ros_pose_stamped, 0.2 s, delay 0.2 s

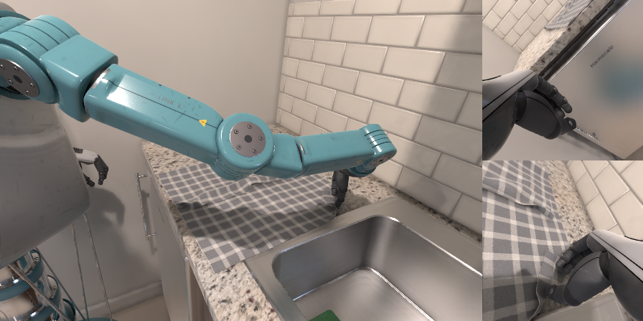R 391 -709 930, -1 0 -100, 100 8 -1, 32, tips 15 24 124, 21 70 125, 4 70 125. L 308 31 855, 12 -13 -98, -66 73 -18, 10, tips 15 -34 124, 21 -59 125, 4 -60 125. Camera -243 -619 1324, 85 25 -46, 30 -95 5
right_pose: {position: {x: 0.3915, y: -0.7094, z: 0.9305}, orientation: {x: -0.677, y: -0.736, z: 0.002, w: 0.002}}
right_gripper: {position: 0.0317}
right_thumb: {thumb_x: 0.0153, thumb_y: 0.0236, thumb_z: 0.1242}
right_index: {index_x: 0.0210, index_y: 0.0703, index_z: 0.1254}
right_middle: {middle_x: 0.0038, middle_y: 0.0702, middle_z: 0.1252}
left_pose: {position: {x: 0.3076, y: 0.0315, z: 0.8555}, orientation: {x: -0.357, y: 0.930, z: -0.083, w: 0.031}}
left_gripper: {position: 0.0098}
left_thumb: {thumb_x: 0.0151, thumb_y: -0.0344, thumb_z: 0.1242}
left_index: {index_x: 0.0208, index_y: -0.0589, index_z: 0.1254}
left_middle: {middle_x: 0.0042, middle_y: -0.0595, middle_z: 0.1249}

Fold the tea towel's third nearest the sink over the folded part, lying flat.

right_pose: {position: {x: 0.3914, y: -0.7094, z: 0.9271}, orientation: {x: -0.677, y: -0.736, z: 0.002, w: 0.002}}
right_gripper: {position: 0.0319}
right_thumb: {thumb_x: 0.0155, thumb_y: 0.0232, thumb_z: 0.1238}
right_index: {index_x: 0.0210, index_y: 0.0706, index_z: 0.1253}
right_middle: {middle_x: 0.0038, middle_y: 0.0705, middle_z: 0.1248}
left_pose: {position: {x: 0.3075, y: 0.0312, z: 0.8553}, orientation: {x: -0.357, y: 0.930, z: -0.083, w: 0.031}}
left_gripper: {position: 0.0099}
left_thumb: {thumb_x: 0.0152, thumb_y: -0.0345, thumb_z: 0.1242}
left_index: {index_x: 0.0210, index_y: -0.0587, index_z: 0.1252}
left_middle: {middle_x: 0.0043, middle_y: -0.0597, middle_z: 0.1250}
